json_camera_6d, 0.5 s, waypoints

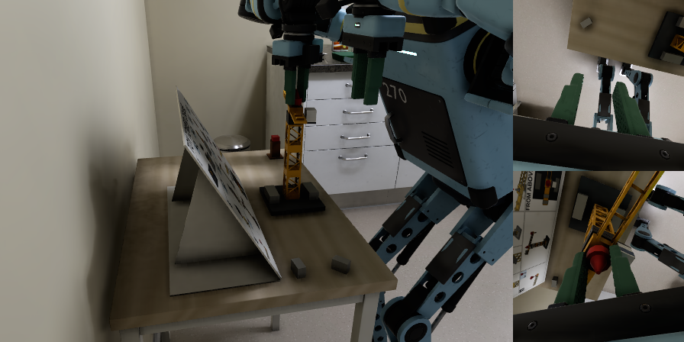R 86 -161 863, -1 92 40, 72 -27 64, 26. L 177 -126 646, 0 92 39, -21 -38 90, 35. Base. Camera 456, 1 -92 -40
{"right": {"position": [0.086, -0.161, 0.863], "rotation": [-0.698, -0.292, 0.654, 0.716, -0.273, 0.642], "gripper": 0.026}, "left": {"position": [0.177, -0.126, 0.646], "rotation": [-0.977, 0.082, -0.196, -0.212, -0.383, 0.899], "gripper": 0.035}, "base": [0.000, 0.000, 0.000]}

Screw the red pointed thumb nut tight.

{"right": {"position": [0.087, -0.161, 0.863], "rotation": [0.381, -0.363, 0.850, 0.925, 0.159, -0.346], "gripper": 0.021}, "left": {"position": [0.177, -0.125, 0.646], "rotation": [-0.977, 0.082, -0.196, -0.212, -0.384, 0.899], "gripper": 0.035}, "base": [0.000, 0.000, 0.000]}
